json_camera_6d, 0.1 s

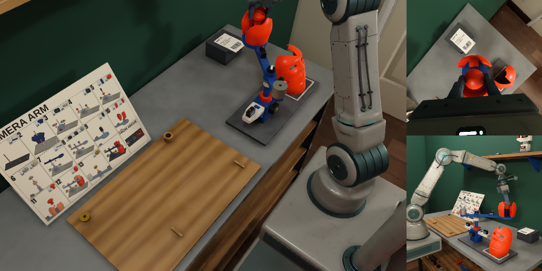R 188 -410 1162, -5 41 91, 99 -10 10, 45. Base. Camera 946, 0 -63 -78
{"arm": {"position": [0.188, -0.410, 1.162], "rotation": [-0.133, -0.908, 0.397, 0.990, -0.103, 0.096], "gripper": 0.045}, "base": [0.000, 0.000, 0.000]}

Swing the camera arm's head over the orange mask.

{"arm": {"position": [0.218, -0.411, 1.165], "rotation": [0.008, -0.915, 0.403, 1.000, 0.007, -0.004], "gripper": 0.042}, "base": [0.000, 0.000, 0.000]}
